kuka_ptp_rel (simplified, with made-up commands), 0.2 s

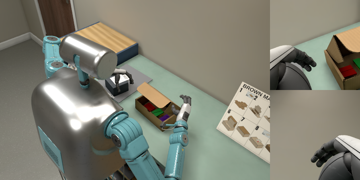R joints 0 43 -15 123 1 0 82, 471 -162 216, 51 81 -30, 71 -20 68, 51, tips 15 14 125, 21 79 125, 4 80 125. L joints 84 71 -97 139 38 -50 95, 407 171 152, 2 -45 -89, -100 -2 -1, 86, tips 15 4 124, 21 -98 125, 4 -97 125. Torso joints 347. Base. Camera -326 -693 1146, 51 54 -67, 73 -69 0

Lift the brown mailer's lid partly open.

R: PTP_REL {A1 -0.27, A2 -0.93, A3 0.61, A4 -1.87, A5 -2.65, A6 7.10, A7 -3.19}
R: GRIP(50.7)
L: PTP_REL {A1 0.50, A2 -0.12, A3 -0.30, A4 1.87, A5 0.51, A6 -3.51, A7 -2.00}
L: GRIP(86.5)
